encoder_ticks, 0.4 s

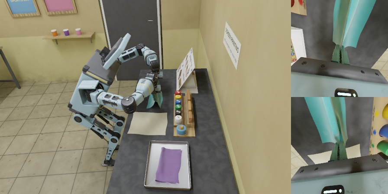R joints 122 28 -79 98 87 -99 -21, 536 -111 92, 7 0 -100, 100 -1 7, 3. L joints 140 26 -102 95 -79 83 -24, 541 104 92, 6 0 -100, -100 1 -6, 3. Torso joints 307. Base. Camera 707 -1500 1112, -14 80 -58, 99 12 -9
3440,2370,1154,3159,3035,918,1809,3,3642,2348,885,3132,1152,2990,1779,3,307,0,0,2048

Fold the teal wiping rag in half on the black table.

3481,2341,1155,3080,3040,907,1760,2,3670,2322,887,3059,1168,3010,1731,6,308,0,0,2048
